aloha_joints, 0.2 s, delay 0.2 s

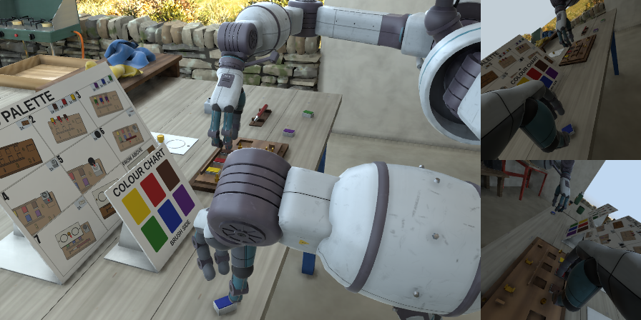R joints 128 22 -88 105 95 -56 -4, 638 189 68, 0 0 -100, 7 100 0, 34, tips 21 30 153, 30 85 155, 6 85 154. L joints -36 71 82 103 115 -75 -52, 486 656 61, 0 0 -100, -70 71 0, 39, tips 21 -28 153, 30 -88 154, 5 -88 154. Torso joints 269. Base. Camera 315 1128 540, 26 -84 -48, -96 -30 -1
[-0.633, 1.246, 1.427, 1.801, 2.007, -1.316, -0.909, 0.33, 0.021, -0.028, 0.153, 0.030, -0.088, 0.154, 0.005, -0.088, 0.154, 2.236, 0.389, -1.530, 1.826, 1.651, -0.971, -0.075, 0.29, 0.021, 0.030, 0.153, 0.030, 0.085, 0.155, 0.006, 0.085, 0.154, 0.269, 0.000, 0.000, 0.000]

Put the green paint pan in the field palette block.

[-0.632, 1.246, 1.429, 1.802, 2.007, -1.317, -0.908, 0.33, 0.021, -0.029, 0.153, 0.030, -0.088, 0.154, 0.005, -0.088, 0.154, 2.247, 0.398, -1.542, 1.836, 1.659, -0.960, -0.075, 0.29, 0.021, 0.031, 0.153, 0.030, 0.085, 0.155, 0.006, 0.085, 0.154, 0.269, 0.000, 0.000, 0.000]
